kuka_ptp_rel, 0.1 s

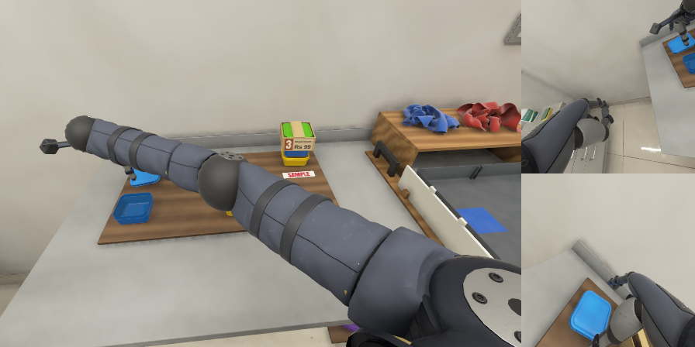R joints 81 -7 -68 32 20 -75 62, 783 -67 84, 14 -19 -97, 90 -39 21, 96, tips 15 -13 123, 24 106 124, 6 106 125, -10 40 66, -22 39 59. L joints 74 64 -44 110 70 -94 37, 528 332 216, -3 0 -100, -100 -2 3, 0, tips 33 -78 95, 28 -110 122, 5 -40 64, -10 -37 59, -22 -38 55. Torso joints 601. Base. Head -34 40. Camera 120 -48 502, 63 -43 -64, -56 -83 0

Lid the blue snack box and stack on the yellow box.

R: PTP_REL {A1 -0.22, A2 -0.41, A3 -2.26, A4 -1.94, A5 1.61, A6 2.03, A7 0.62}
L: PTP_REL {A1 0.17, A2 -0.05, A3 0.05, A4 -0.02, A5 0.07, A6 -0.18, A7 -0.01}
SET_torso({t1 -1.1})
